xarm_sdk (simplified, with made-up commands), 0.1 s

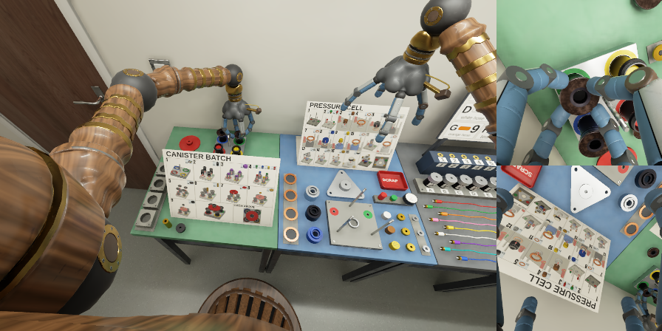R 750 -215 1236, 0 0 -100, 0 100 0, 195, tips 0 -110 179, 109 0 179, 0 109 179, -109 0 179. L 792 291 935, -16 -12 -98, -78 -59 20, 37, tips 0 26 176, 33 1 178, 0 -30 177, -33 2 179. Base. Camera 107 22 1715, 54 18 -82, 31 -95 0
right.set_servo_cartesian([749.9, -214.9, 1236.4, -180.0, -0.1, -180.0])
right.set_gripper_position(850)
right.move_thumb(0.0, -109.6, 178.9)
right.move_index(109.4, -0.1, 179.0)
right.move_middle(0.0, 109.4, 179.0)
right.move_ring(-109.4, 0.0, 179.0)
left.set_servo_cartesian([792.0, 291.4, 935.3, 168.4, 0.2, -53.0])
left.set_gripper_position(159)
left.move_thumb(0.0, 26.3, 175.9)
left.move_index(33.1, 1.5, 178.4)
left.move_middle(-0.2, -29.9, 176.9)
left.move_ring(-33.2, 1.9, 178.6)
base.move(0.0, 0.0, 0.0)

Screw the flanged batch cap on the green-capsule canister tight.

right.set_servo_cartesian([750.0, -214.8, 1236.0, -180.0, -0.1, -180.0])
right.move_index(109.3, -0.1, 179.0)
right.move_middle(0.0, 109.3, 179.0)
right.move_ring(-109.3, -0.1, 179.0)
left.set_servo_cartesian([787.2, 288.2, 920.7, 169.1, 0.2, -53.0])
left.set_gripper_position(93)
left.move_thumb(0.0, 9.1, 166.6)
left.move_index(-1.1, -0.3, 159.0)
left.move_middle(0.0, -0.8, 159.9)
left.move_ring(1.9, -0.3, 159.1)
